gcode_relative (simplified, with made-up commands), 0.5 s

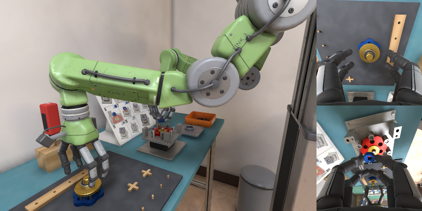R 376 7 127, 6 34 -94, -99 17 0, 22, tips 19 -18 147, 18 20 146, -18 6 142, -18 -6 142. L 409 347 76, -1 0 -100, 100 -1 -1, 80, tips 18 48 147, 18 -48 147, -18 -47 147, -18 48 147. Base. Camera 47 582 350, 48 -84 -25, -87 -50 -2

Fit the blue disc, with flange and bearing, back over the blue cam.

T1 G91 G1 X-12.3 Y13.0 Z-18.0 A-0.1 B-0.1 C7.5 S6.9
T1 M100 (index) 0.0 2.1 0.5
T1 M100 (middle) 0.0 1.5 0.7
T1 M100 (ring) 0.0 -0.9 0.5
T2 G91 G1 X0.0 Y0.0 Z0.0 A0.0 B0.0 C0.0 S80.3
